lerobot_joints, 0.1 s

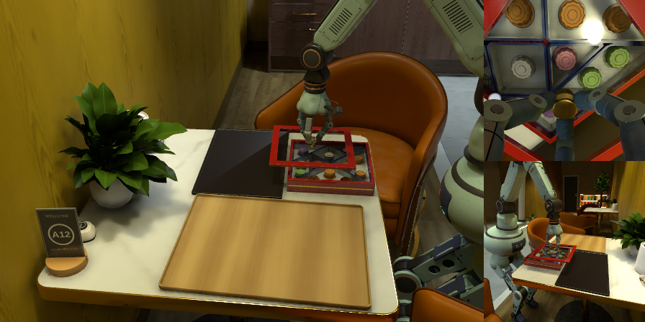R joints 10 23 113 3 33 -37, 419 -76 849, 1 0 -100, 90 43 1, 18, tips 0 -18 146, 16 9 146, -13 8 146. Torso joints 230. Base. Camera 216 1231 1538, 26 -82 -50, -96 -29 -2
{"j1.pos": 9.8, "j2.pos": 23.4, "j3.pos": 113.4, "j4.pos": 3.1, "j5.pos": 33.4, "j6.pos": -37.5, "grip.pos": 13, "thumb_x.pos": 0.0, "thumb_y.pos": -17.9, "thumb_z.pos": 146.5, "index_x.pos": 15.7, "index_y.pos": 9.5, "index_z.pos": 146.5, "middle_x.pos": -12.6, "middle_y.pos": 7.9, "middle_z.pos": 145.9, "t1.pos": 230.0, "forward.pos": 0.0, "left.pos": 0.0, "turn_left.pos": 0.0}

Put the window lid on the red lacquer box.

{"j1.pos": 9.2, "j2.pos": 20.2, "j3.pos": 119.5, "j4.pos": 3.2, "j5.pos": 30.7, "j6.pos": -37.2, "grip.pos": 2, "thumb_x.pos": 0.0, "thumb_y.pos": 5.6, "thumb_z.pos": 133.7, "index_x.pos": -11.8, "index_y.pos": -10.1, "index_z.pos": 126.3, "middle_x.pos": 12.8, "middle_y.pos": -6.4, "middle_z.pos": 128.0, "t1.pos": 230.0, "forward.pos": 0.0, "left.pos": 0.0, "turn_left.pos": 0.0}
